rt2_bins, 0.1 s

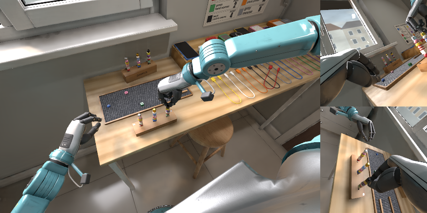R 439 -226 99, -1 -1 -100, 69 73 -1, 0, tips 15 43 123, 17 54 124, 7 44 69. L 519 21 55, 50 -64 -59, -54 30 -78, 2, tips 15 -38 124, 21 -55 125, 4 -56 125. Base. Camera 164 -36 528, 52 -29 -80, -49 -87 0

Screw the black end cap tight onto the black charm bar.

0 128 127 127 128 128 114 255 128 128 128 129 127 128 127 128 127 128 128 128 128 128 128 249 128 128 128 128 128 128 128 128 128 128 128 128
